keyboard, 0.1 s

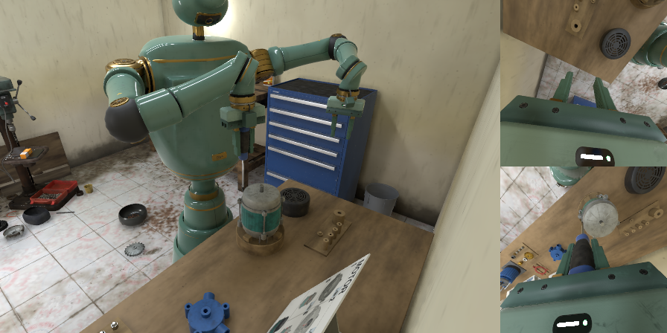R -13 337 734, 3 100 -3, 87 -1 50, 29. L 313 365 932, 0 100 0, -91 0 41, 40. Base. Camera 676, 1 47 88, 100 -1 0

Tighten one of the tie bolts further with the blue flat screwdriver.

R> a1 f3 w3 q11 x10
